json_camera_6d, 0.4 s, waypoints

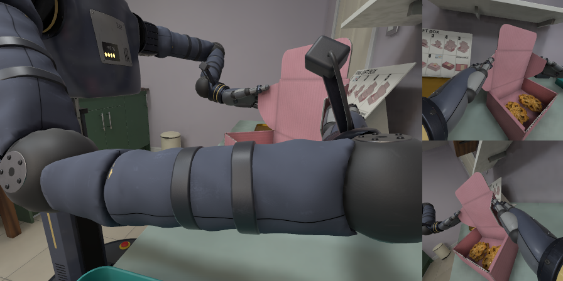R 155 -10 362, -27 5 96, 90 -35 27, 29, tips 56 103 75, 28 141 100, 4 153 102, -18 145 98, -40 124 85. L 121 -69 593, 23 80 -55, -94 32 8, 28, tips 59 -103 74, 26 -139 102, 5 -153 102, -18 -144 98, -39 -121 88. Base. Camera 1011, 1 -96 -27
{"right": {"position": [0.155, -0.010, 0.362], "rotation": [-0.352, -0.935, -0.052, 0.896, -0.352, 0.271], "gripper": 0.029, "thumb": [0.056, 0.103, 0.075], "index": [0.028, 0.141, 0.100], "middle": [0.004, 0.153, 0.102], "ring": [-0.018, 0.145, 0.098], "little": [-0.040, 0.124, 0.085]}, "left": {"position": [0.121, -0.069, 0.593], "rotation": [-0.247, -0.502, -0.829, -0.942, 0.325, 0.083], "gripper": 0.028, "thumb": [0.059, -0.103, 0.074], "index": [0.026, -0.139, 0.102], "middle": [0.005, -0.153, 0.102], "ring": [-0.018, -0.144, 0.098], "little": [-0.039, -0.121, 0.088]}, "base": [0.000, 0.000, 0.000]}

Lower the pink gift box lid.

{"right": {"position": [0.151, -0.012, 0.358], "rotation": [-0.307, -0.945, -0.114, 0.889, -0.328, 0.321], "gripper": 0.025, "thumb": [0.051, 0.105, 0.075], "index": [0.028, 0.138, 0.103], "middle": [0.004, 0.154, 0.102], "ring": [-0.018, 0.145, 0.098], "little": [-0.040, 0.125, 0.084]}, "left": {"position": [0.136, -0.068, 0.593], "rotation": [-0.241, -0.500, -0.832, -0.945, 0.317, 0.083], "gripper": 0.027, "thumb": [0.049, -0.106, 0.074], "index": [0.027, -0.145, 0.094], "middle": [0.005, -0.153, 0.102], "ring": [-0.017, -0.145, 0.098], "little": [-0.040, -0.123, 0.085]}, "base": [0.000, 0.000, 0.000]}
